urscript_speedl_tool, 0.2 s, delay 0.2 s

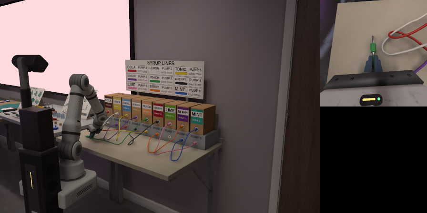R -522 622 1939, -46 82 35, 59 -1 81, 5. Base. Camera 639, 0 20 98, 100 0 0

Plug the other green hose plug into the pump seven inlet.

speedl(in_tool([-0.067, -0.040, -0.045, 0.11, 0.02, -0.21]), a=5)
rq_move(255)
set_base([0.000, 0.000, 0.00])
